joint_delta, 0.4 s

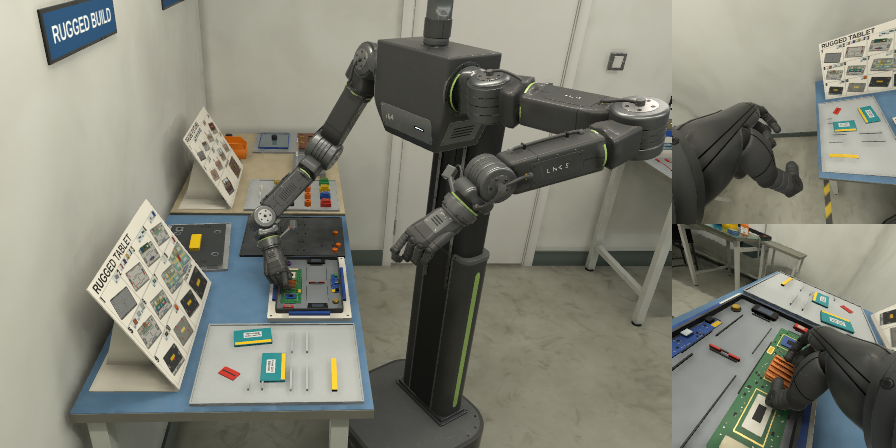R joints 14 24 -35 65 78 -58 -57, 384 -122 16, -34 19 -92, 49 87 0, 16, tips 15 19 90, 14 59 92, 6 37 57, -8 35 50, -18 34 45. L joints 76 104 -90 124 86 -36 27, 399 375 367, 0 -31 -95, -100 0 0, 30, tips 13 -10 91, 13 -69 92, 5 -37 62, -8 -33 56, -18 -32 49. Torso joints 930. Base. Camera 993 1017 875, -49 -74 -46, -84 54 3

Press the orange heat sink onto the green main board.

R501499500496500500499485t498502500i501493497m500500499r500501499l500501499 L500500500500500499500501t501500500m500500500r500500500l500500499 B500500500
